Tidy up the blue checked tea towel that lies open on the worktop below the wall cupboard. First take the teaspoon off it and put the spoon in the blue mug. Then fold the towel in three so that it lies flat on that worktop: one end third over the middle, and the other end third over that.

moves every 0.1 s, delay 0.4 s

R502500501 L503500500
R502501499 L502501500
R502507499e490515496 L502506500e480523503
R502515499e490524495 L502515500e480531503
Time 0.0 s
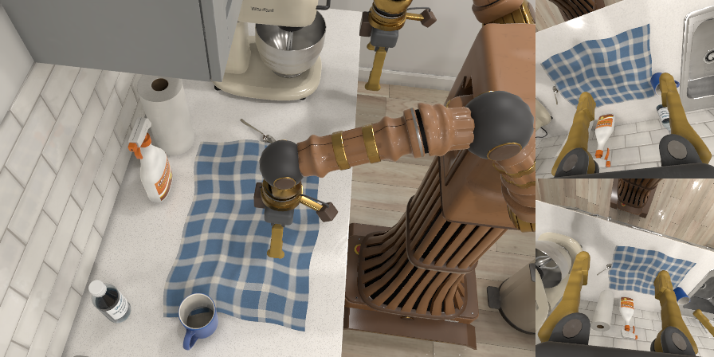C559 R559689426500600501485501401100e600640490 L509708342500600501485501401100e587632344

R502524500e490532496 L502523500e480539503
R502531500e489536497 L502530500e480543503
R502532500e489537497 L502532499e480543503
R502530499e489536496 L503530499e480543502
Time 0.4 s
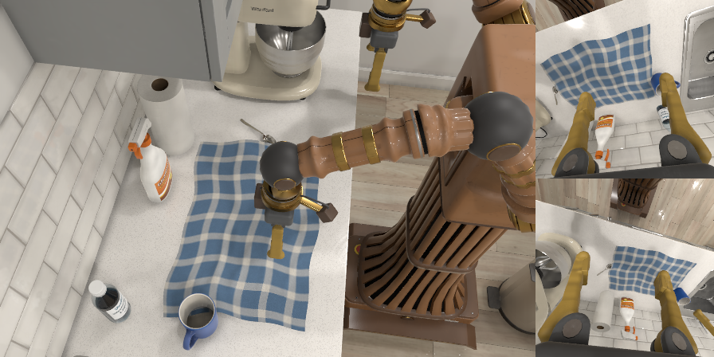C559 R559690426500600501485501401100e600640490 L509709342500600500485500401100e587632344

R502526499e490535496 L503527499e481542502
R502525499e491534495 L503525500e482542502
R502525499e491535496 L502525500e482542503
R502526500e491535496 L502526500e482542503
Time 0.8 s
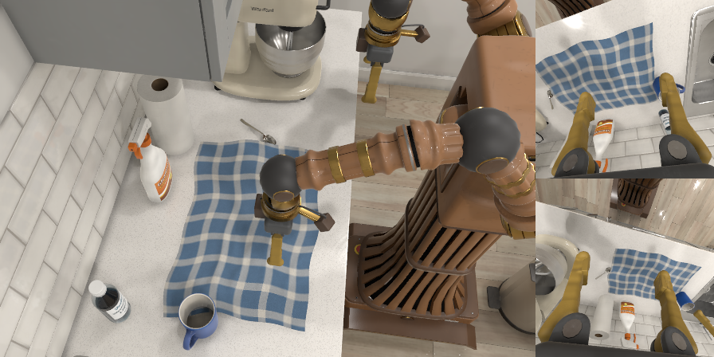C559 R559700426500600501485501401100e600649490 L508719342500600500485500401100e586641344

R502526500e490535496 L502526500e482542503
R502526500e491535496 L502526500e482542503
R502523500e491534495 L502522500e483541503
R502516499e492529495 L502516500e483537502
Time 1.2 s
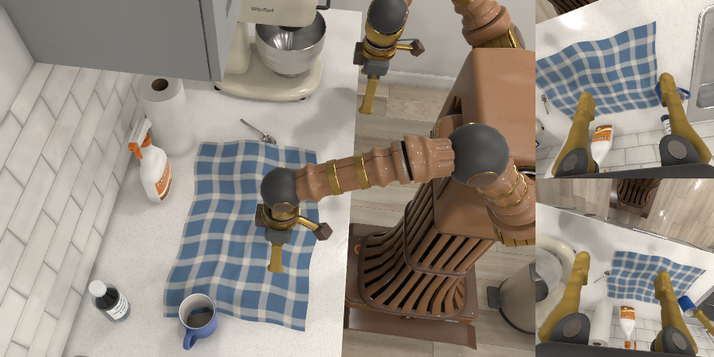C559 R559709426500600501485501401100e600658490 L509728342500600500485500401100e586650344

R502508499 Le483528502
hold
hold
hold
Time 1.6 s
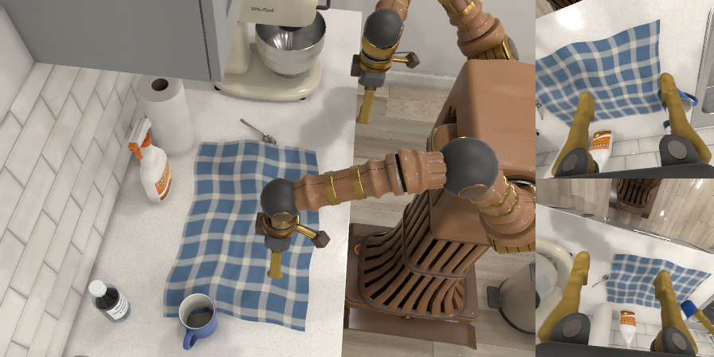C559 R559718426500600501485501401100e600667490 L509737342500600500485500401100e586659344

R502502502 L502501504500501501500
R503502504 L501501509500501501496
R504503507 L499501517501503502500
R505504510500500500495 L498501524501503503496
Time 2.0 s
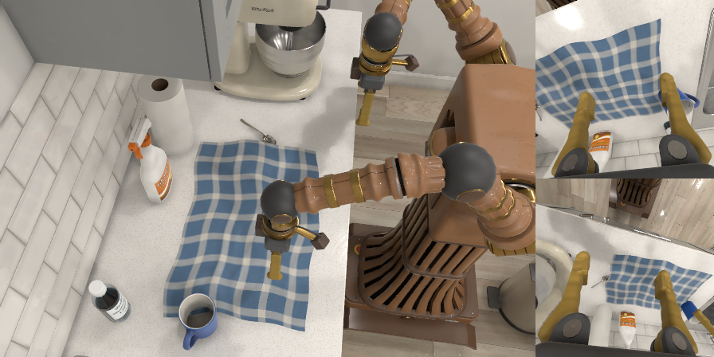C559 R559719426500600501485501401100e600670490 L508738342500600500485500401100e587662344

R505504513 L496502530501505504500
R506505515500500500493 L495502535501505505494
R508506518 L494503542502506505500
R508508520500500500497 L493504547502507506495
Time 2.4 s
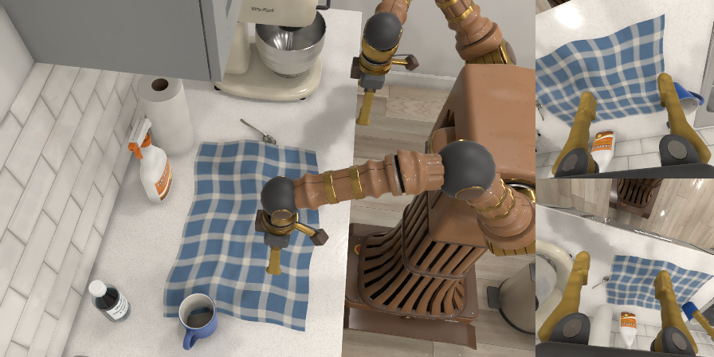C559 R560720427500600501485501401100e600670491 L508738346499600501483501401093e587662345

R508508521 L492506551502508506500
R508508521500500500497 L493506552502508506495
R508508522 L493507551502508506500
R508508522500500500497 L494506550503508507495
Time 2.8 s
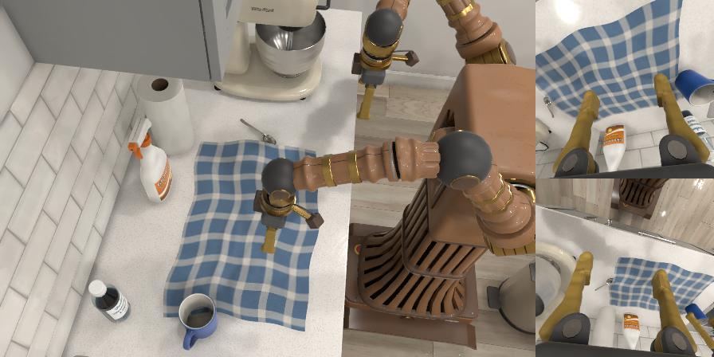C559 R561722433500600501485501401090e602671496 L506739358494600502477501403083e586662350

R508507522 L494506551503508507500
R508507522500500500497 L495507551503508507495
R508508522 L495509550503508506500
R508509521500500500497 L496510550502508506494
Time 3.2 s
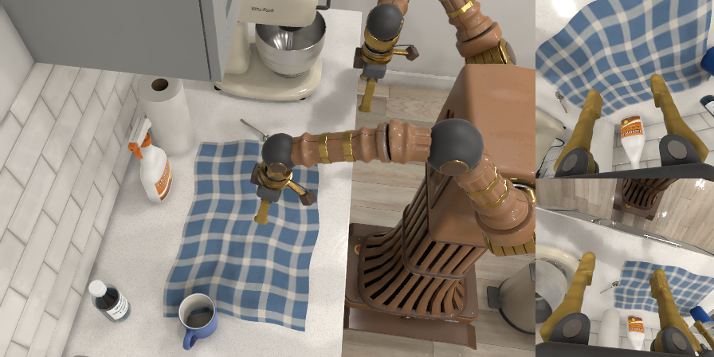C559 R563725440500600501485501401084e604673503 L502741375488599505468501405073e585663357

R508509521 L496511550502508506500
R508508521500500500497 L497512551502508507496
R507508522 L498512551503508506500
R507508522500500500497 L499512550504507506496
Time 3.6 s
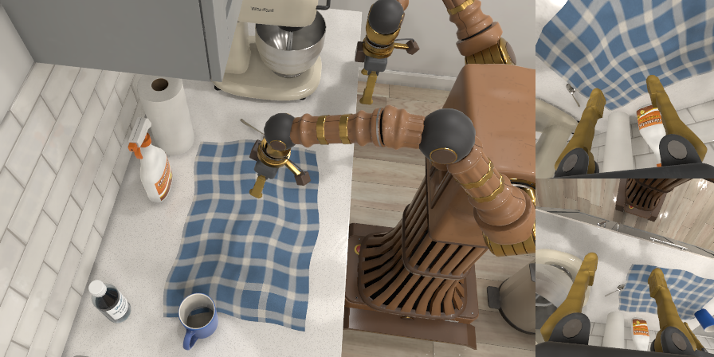C559 R565727447500600500485500401078e607675510 L500744391481598509460501408063e584666364

R507508522 L499513550504507505500
R508508522500500500496 L500514549504507505495
R508508522 L500515549504508505500
R508508521 L500515545504508505500e476537516
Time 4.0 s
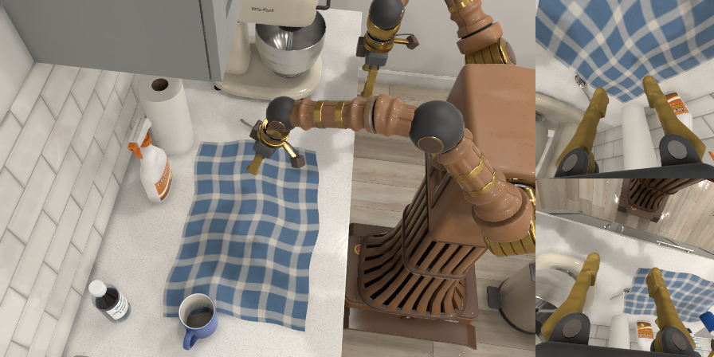C559 R567731455500600500485500401072e611679516 L498748408476596513451500413053e583670372

R506506515 L501511532e474534504
L502506517e473528492
Le473525485
Le473524482
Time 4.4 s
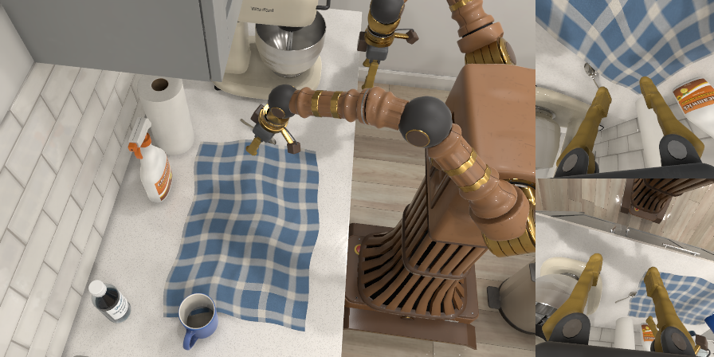C559 R569734462500600500485500401068e615682523 L497753425472594519444500417047e581675379

L502499499e473526482
R502499500500500500503 L502499499500500500496e474527483
R503500504500500500503 L501503508501502501500e475532492
R504503510500500500494 L501508523502504503493e478538507
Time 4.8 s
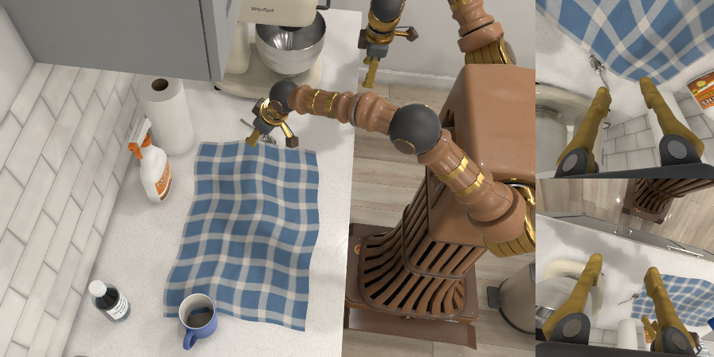C559 R570735465500600500485500401068e617684526 L497756431471593522441501419047e577679378

R506505516 L502514535502506504500e482542521
R507507518500500500492 L503516540502506504500
R507506517 L504515537503506504500
R506506514 L504513531503505504497
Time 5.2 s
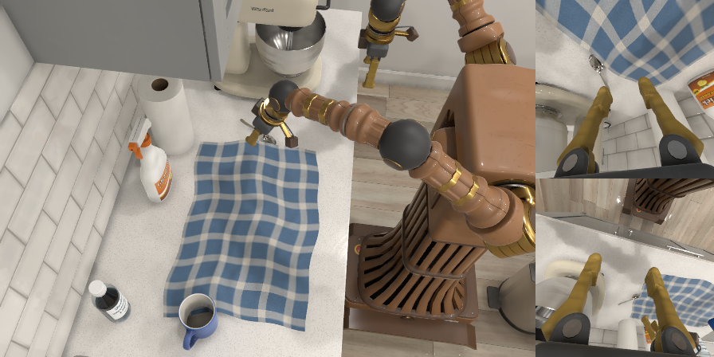C559 R570735466500600500485500401071e617684526 L497756432471593523441501420040e572681371

R505504511 L504510524502504503500
R504503509 L504508519502503502500
R504501505500500500503 L504504512501502502500
R503500502500500500503 L504503506
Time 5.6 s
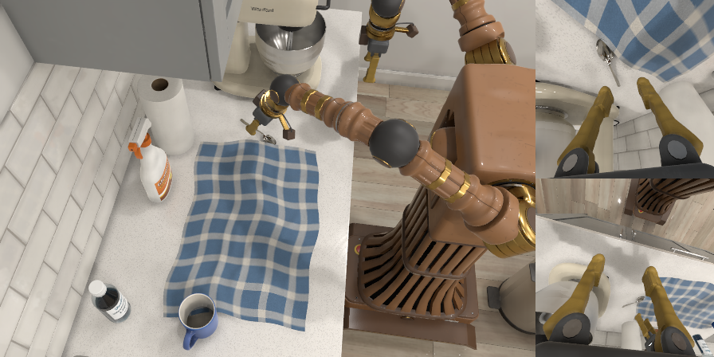C559 R572737471500600500485500401061e621688530 L497761445469591527435500424037e569689377

R502499500500500500503
R502499500500500500496 L503499499
hold
hold
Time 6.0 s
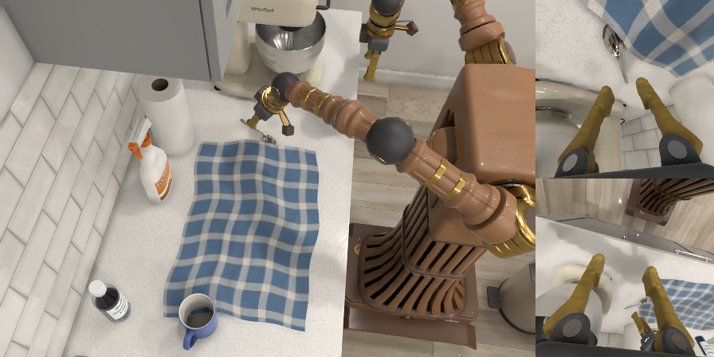C559 R573739474500600500485500401064e623690532 L497764451468590529433500426036e569693381

hold
hold
hold
hold
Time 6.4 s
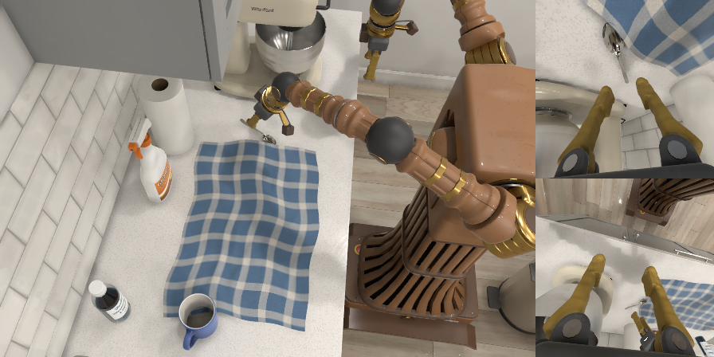C559 R573739475500600500485500401060e623690532 L497765451468590529433500426036e569693382

R503499499
R503498498 L504498498
hold
hold
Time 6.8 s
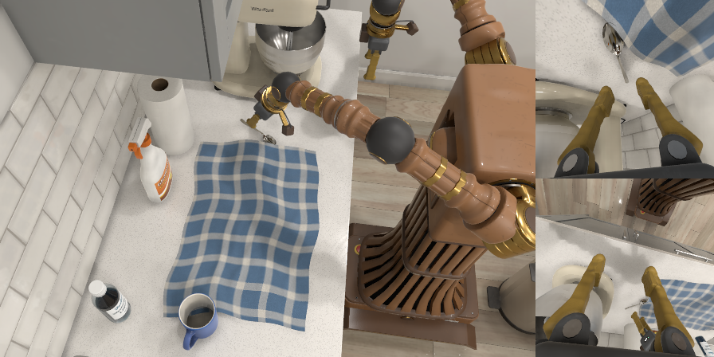C559 R573739475500600500485500401060e623690532 L497764451468590529433500426036e569693382

hold
R502499500 L504499499
hold
L504499499500500500503
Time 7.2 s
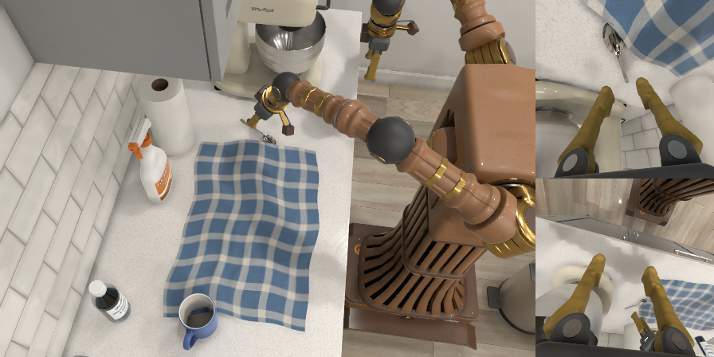C559 R573738474500600500485500401060e623690532 L497764451468590529433500426036e569693382

L503502500500500500503
L503505500500500500494
L503509501
L502512501
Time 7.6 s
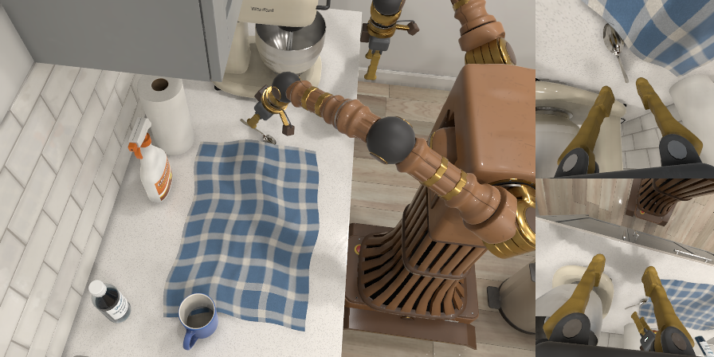C559 R573738474500600500485500401060e623690532 L497764451468590529433500426036e569693382

L502515502
L501517502500501501496
L501516501
L501516500
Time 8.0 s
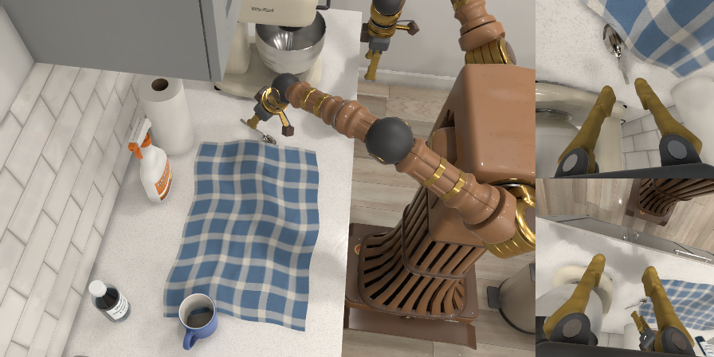C559 R573738474500600500485500401060e623690532 L497766452468590529433500426033e569694382

L501516500
L501517500
L502515501
L502510500500500500503
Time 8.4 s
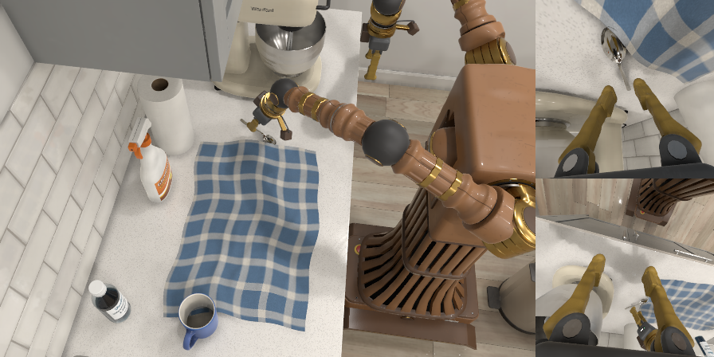C559 R573738474500600500485500401060e623690532 L496772453468590529432500426029e568698384

L503506500
L504502499500500500497
hold
hold
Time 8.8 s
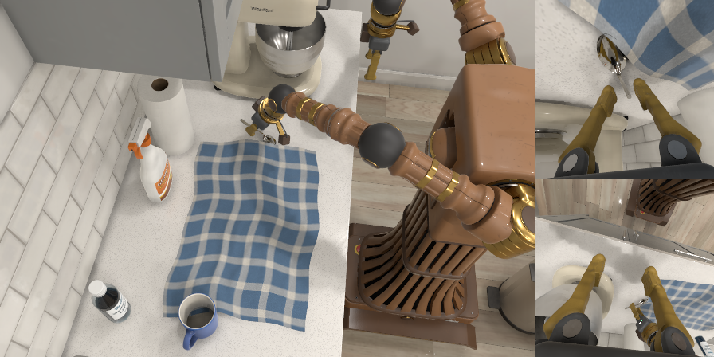C559 R573738474500600500485500401060e623690532 L495778453468590529432500426029e567702385

hold
hold
hold
L504498498500500501490
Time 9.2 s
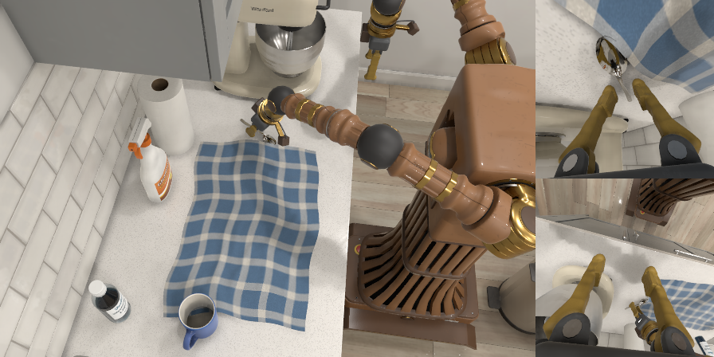C559 R573738474500600500485500401060e623690532 L495779454468590529432500426026e567704386

L504499499
hold
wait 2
L504499498501500500493
hold
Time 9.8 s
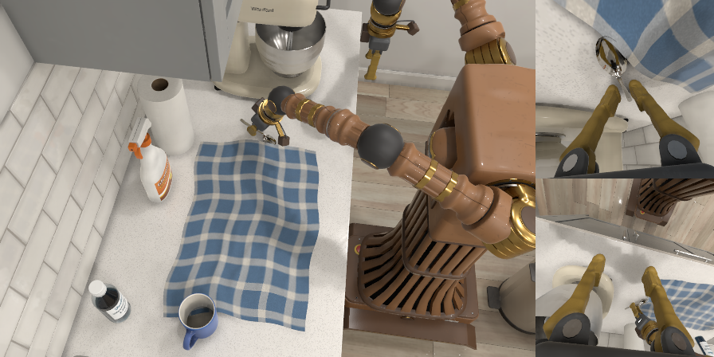C559 R573738474500600500485500401060e623690532 L495779454468590529432500426016e567704386

L505499498500501500493
hold
hold
L504499499500500500500
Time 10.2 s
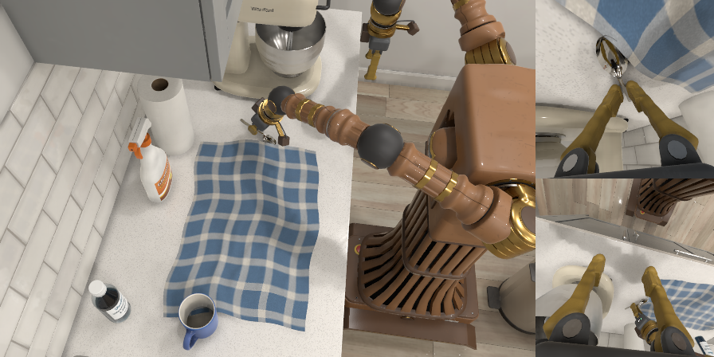C559 R573738474500600500485500401060e623690532 L495779454468590530433500426008e567704386

L504500498
hold
hold
hold
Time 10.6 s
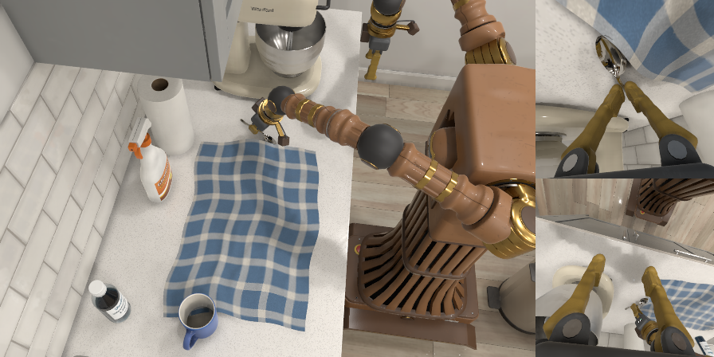C559 R573738474500600500485500401060e623690532 L495778454468590530432500427000e567704385

hold
hold
L504502499500500500516
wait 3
L506498497
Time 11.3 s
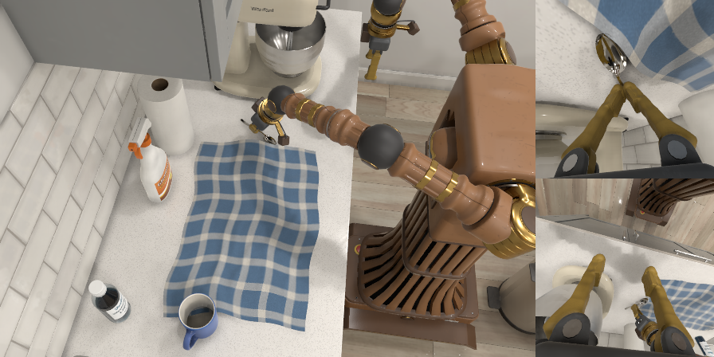C559 R573738474500600500485500401060e623690532 L495778454468590530432500426000e567704385

L506499497500500501500
L506500496
L506501496
L506501497
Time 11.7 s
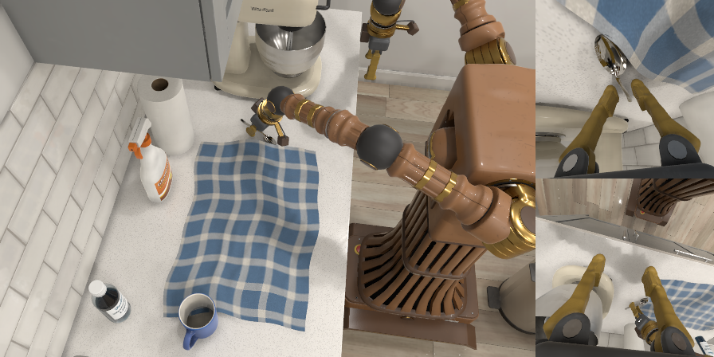C559 R573738474500600500485500401060e623690532 L495779454468590530432500426022e566704386

L505501498
L504501498
hold
hold
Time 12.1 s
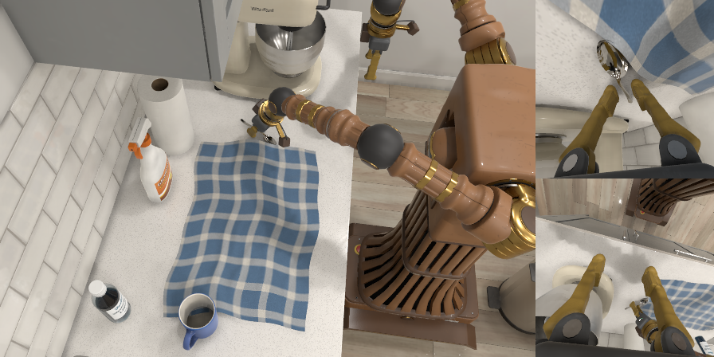C559 R573738474500600500485500401060e623690532 L495780453468590530432500426022e567703385

L504501498500500500490
L504501498500500500490
L504500498500500500490
hold
L504499499500500500496
hold
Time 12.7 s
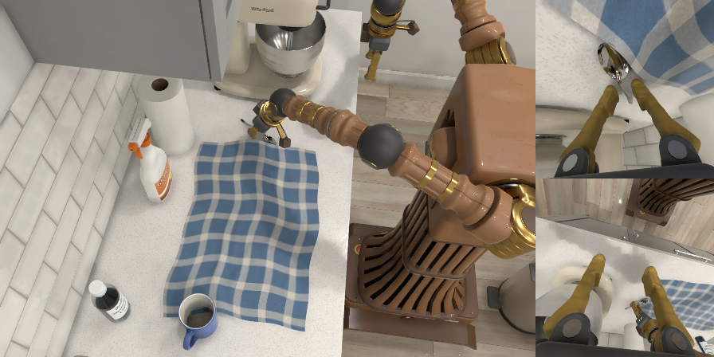C559 R573738474500600500485500401060e623690532 L495780453468590530432500426022e567703385

L504499499
hold
L504499499500500501495
hold
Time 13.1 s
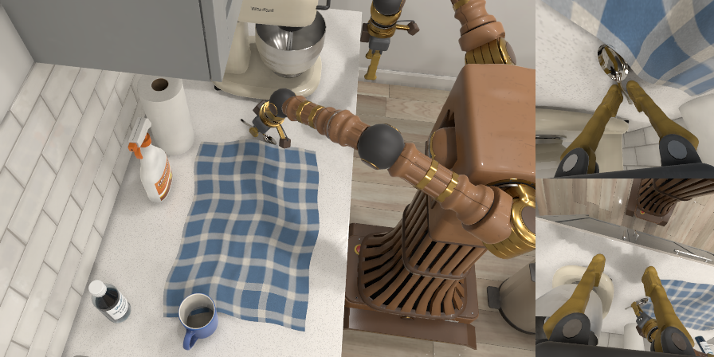C559 R573738474500600500485500401060e623690532 L496780453468590530432500426006e566703385

hold
hold
hold
hold
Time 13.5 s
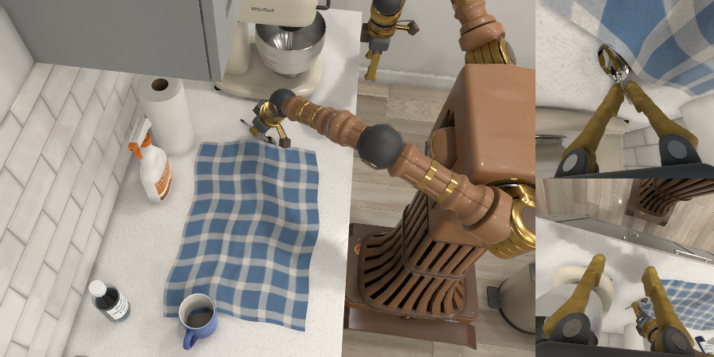C559 R573738474500600500485500401060e623690532 L496780453468590530432500426005e567703385

hold
hold
L504496499
L504494499
L504490500
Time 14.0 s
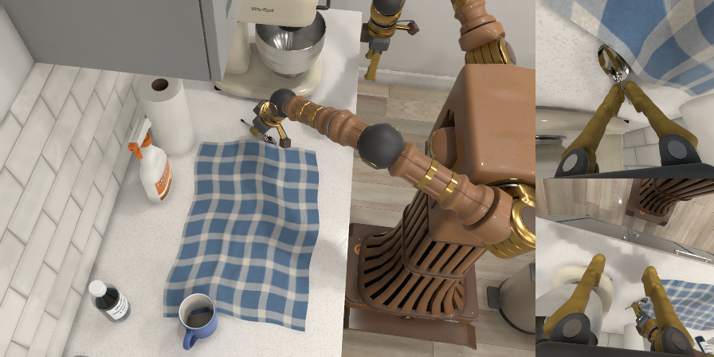C559 R573738474500600500485500401060e623690532 L496780453468590530433500426004e567703385

R502499499 L504487500
L504484500
L504484500
L503484500
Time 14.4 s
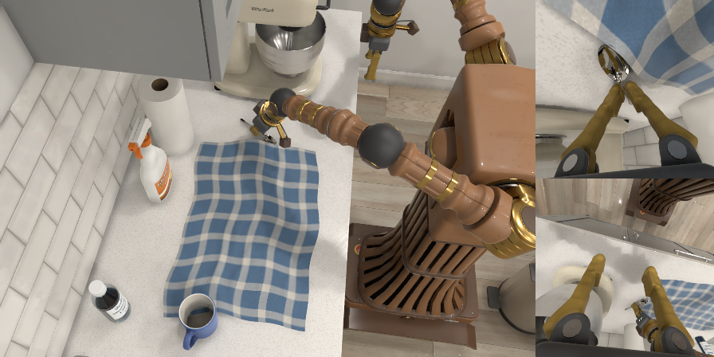C559 R573738474500600500485500401060e623690532 L496779453468590530433500426004e567702385

L503484500
L503485500
L503485500
L504488499
